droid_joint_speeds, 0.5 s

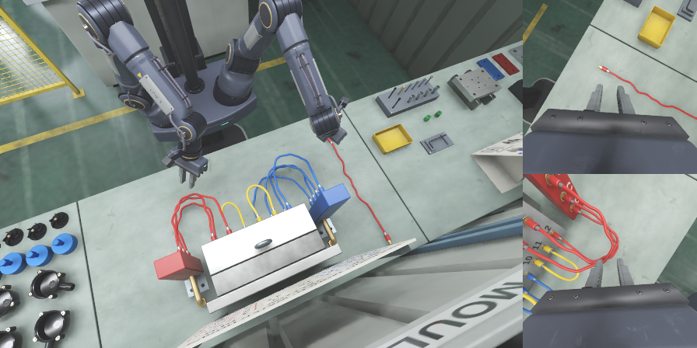R joints -60 31 -40 113 -35 49 99, 434 -151 188, 28 -37 -89, -80 -60 0, 26. L joints -16 32 -29 89 -36 72 120, 458 384 195, -20 46 -87, 92 40 0, 26. Torso joints 510. Base. Camera 819 -55 1019, -35 16 -92, 39 92 1

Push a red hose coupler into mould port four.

[-0.05, 0.02, -0.15, 0.20, -0.02, -0.07, 0.33, 0.76, 0.23, 0.22, -0.10, -0.16, 0.30, 0.07, 0.34, 0.76, 0.000, 0.000, 0.000, 0.000]
